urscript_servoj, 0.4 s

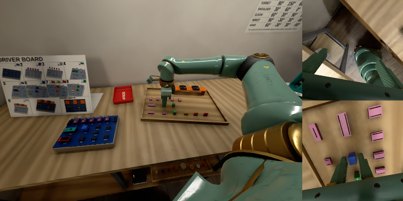R joints 120 70 -112 109 -117 100 -42, 476 -372 34, 0 0 -100, 75 -66 0, 26. L joints 146 64 -107 103 164 -136 91, 452 359 237, 0 0 -100, 0 -100 0, 110. Torso joints 229. Base. Head -38 40. Camera 182 -52 412, 61 -47 -64, -61 -79 0
servoj([2.1003, 1.2133, -1.9520, 1.8951, -2.0340, 1.7406, -0.7295]) # right
rq_move(196) # right
servoj([2.5482, 1.1214, -1.8737, 1.7962, 2.8673, -2.3818, 1.5842]) # left
rq_move(0) # left
set_torso([0.229])
set_base([0.000, 0.000, 0.0000])
set_head([-0.6573, 0.6965])

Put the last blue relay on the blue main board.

servoj([2.0951, 1.2116, -1.9519, 1.8953, -2.0339, 1.7350, -0.7246]) # right
rq_move(255) # right
